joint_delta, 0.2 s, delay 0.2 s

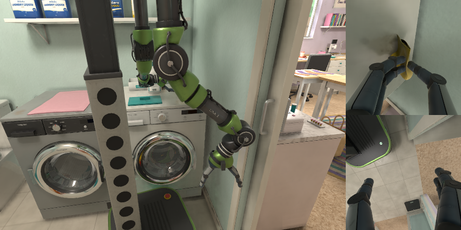R joints 21 -6 57 0 -86 0, 253 -287 731, 7 -3 -100, 94 -34 8, 126, tips 0 -75 146, 12 74 147, -12 74 147. L joints 83 -9 67 94 -92 54, 331 446 918, 81 -5 -58, 58 -11 81, 2, tips 0 16 145, 12 -4 146, -12 -1 146. Torso joints 838. Base. Camera -101 -761 1282, 29 87 -41, 95 -33 -2

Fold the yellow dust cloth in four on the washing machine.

Ri500500500m500500500 L552502497457459504498t500492496i500506497m500506497 B500500500
